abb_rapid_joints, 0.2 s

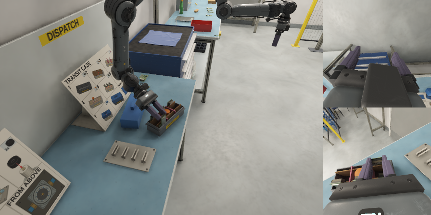R joints -36 52 -61 65 70 7 -100, 107 -525 94, 86 -11 -50, -13 -99 -1, 30. L joints 7 3 13 93 9 -101 -21, 461 363 211, 0 0 -100, 0 -100 0, 94. Torso joints 733. Base. Camera 461 -1116 708, -39 66 -64, 86 50 -1
T_ROB_R: MoveAbsJ [-35.7,52.1,-60.6,64.8,69.8,7.4,-99.6], vmax, fine, tool0;
T_ROB_R: g_MoveTo 30.1;
T_ROB_L: MoveAbsJ [7.2,3.3,12.6,92.9,8.7,-100.7,-21.4], vmax, fine, tool0;
T_ROB_L: g_MoveTo 94.0;
Set_torso [732.6];
Set_base [0.0,0.0,0.0];

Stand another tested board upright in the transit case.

T_ROB_R: MoveAbsJ [-35.6,51.5,-60.6,64.0,69.8,7.7,-99.4], vmax, fine, tool0;
T_ROB_R: g_MoveTo 24.6;
Set_base [0.2,0.0,0.0];
